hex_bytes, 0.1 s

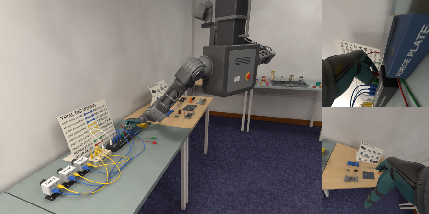R 431 128 1688, 0 100 0, -60 0 80, 96, tips 15 -12 123, 21 106 124, 4 106 125, -13 107 122. L -288 622 1356, -50 61 -62, 86 28 -41, 0, tips 6 -42 121, 18 -61 127, 6 -45 63, -10 -43 56. Base. Camera 681, -1 30 95, 100 4 0

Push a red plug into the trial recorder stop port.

800800800800800800000800800800800800800800800800800800800800800800800800800FFF800800800800800800800800800800800800800800800
